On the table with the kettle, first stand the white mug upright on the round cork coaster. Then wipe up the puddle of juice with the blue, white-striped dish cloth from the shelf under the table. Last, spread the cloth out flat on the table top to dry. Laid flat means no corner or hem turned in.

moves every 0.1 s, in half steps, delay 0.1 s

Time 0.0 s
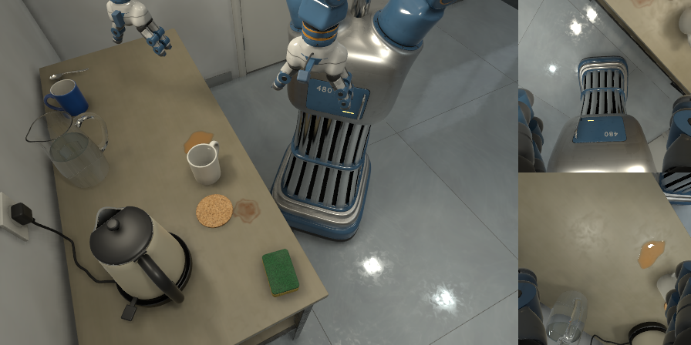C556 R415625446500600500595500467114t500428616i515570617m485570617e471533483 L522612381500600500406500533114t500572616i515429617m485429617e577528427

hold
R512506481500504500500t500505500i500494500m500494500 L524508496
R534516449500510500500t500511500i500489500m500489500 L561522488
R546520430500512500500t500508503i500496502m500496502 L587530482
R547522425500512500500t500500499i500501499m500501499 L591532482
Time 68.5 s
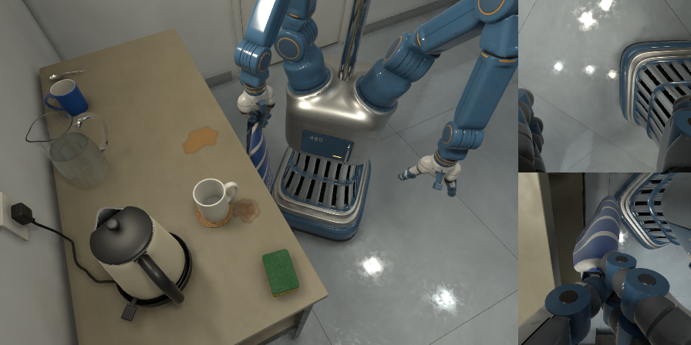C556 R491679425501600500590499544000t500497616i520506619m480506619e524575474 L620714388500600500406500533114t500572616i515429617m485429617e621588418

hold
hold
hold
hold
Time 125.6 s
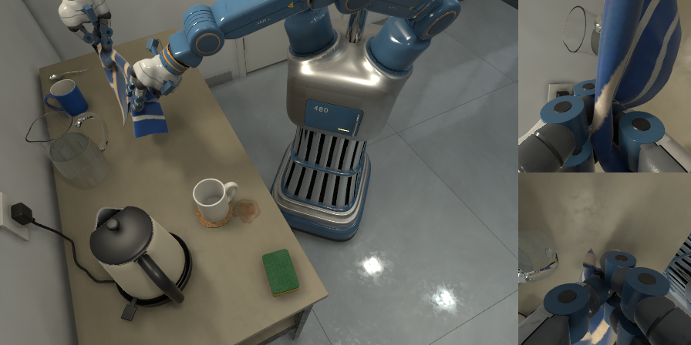C556 R393619439500600500572500569000t500497615i521505618m480507619e470572447 L427623391423561484548573548000t500503616i520495618m480497617e542580424

hold
hold
hold
hold
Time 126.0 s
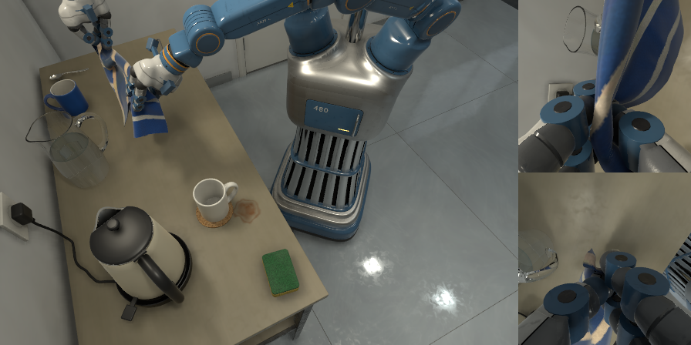C556 R393619439500600500572500569000t500497615i521505618m480507619e470572447 L427623391423561484548573548000t500503616i520495618m480497617e542580424

hold
hold
hold
hold
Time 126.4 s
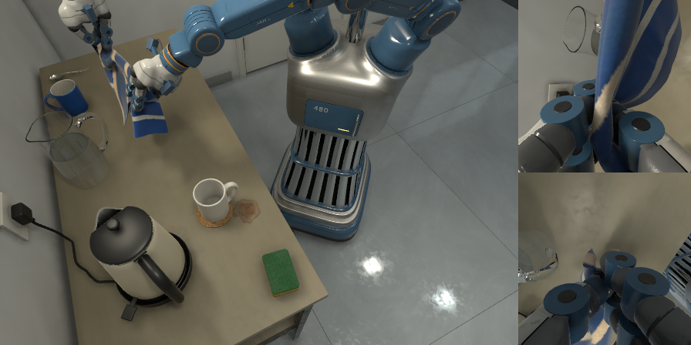C556 R393619439500600500572500569000t500497615i521505618m480507619e470572447 L427623391423561484548573548000t500503616i520495618m480497617e542580424

hold
hold
hold
hold
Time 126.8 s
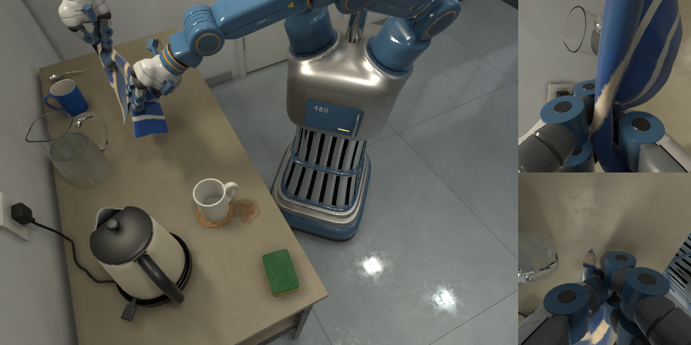C556 R393619439500600500572500569000t500497615i521505618m480507619e470572447 L427623391423561484548573548000t500503616i520495618m480497617e542580424

hold
R503508492 L502528496504500500500
R507516483 L501558490506498497500
R506520477e506510481 L503570488506496497500
R506518479500502500500e506512481 L503566490506496497500
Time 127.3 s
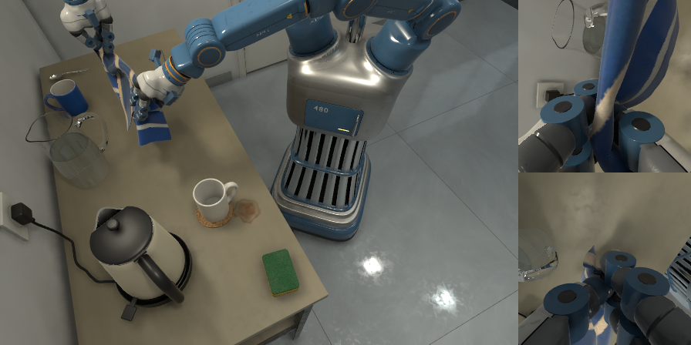C556 R394621436500600500572500569000t500497615i521505618m480507619e470572445 L427632389424563485549571550000t500503616i520495618m480497617e541583422

R506518481 L503564490506496497500
R508518481 L505568489504496496500
R511522483 L507566491504496498500
R513526489 L510564497506498497500
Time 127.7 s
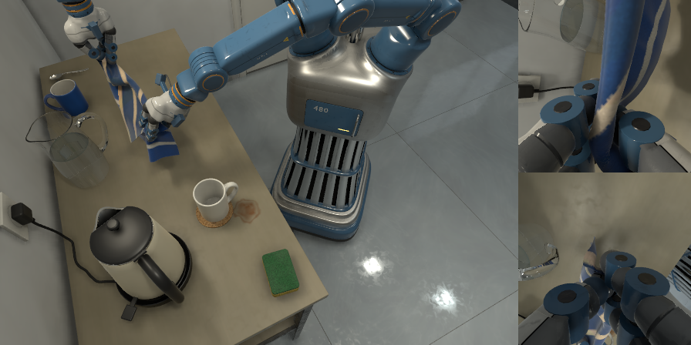C556 R395626432500600500573500569000t500497615i521505618m480507619e472574442 L428647387426565485549568555000t500503616i520495618m480497617e539590420

R520530496 L518564504503500494500
R529534505498502500500 L527560510501500490500
R535540515 L534554517499502488500
R538542523i494496498 L536548523497506486500
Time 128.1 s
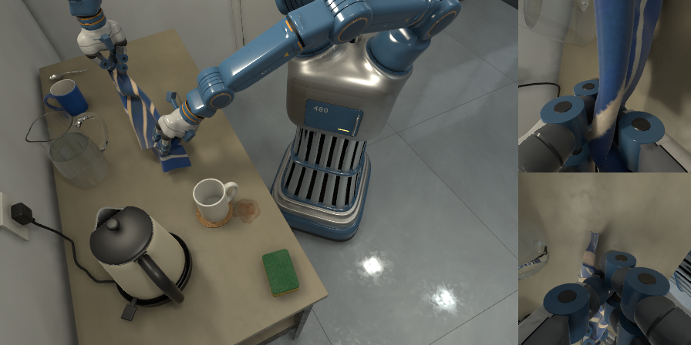C556 R400633432500600499573500568000t500497615i521505618m480507619e476573439 L432661388429570487552564556000t500503616i520495618m480497617e539594418

R541544526t500506496i494495498m505493497 L538544525497506486500
R541544528502502500500t500508495i494494497m505492496 L541542526497506486500
R541544528t500509494i494493496m505491495 L543540528497506486500
R543544528t500507495i494494497m505492496e525492490 L541538528499506486500
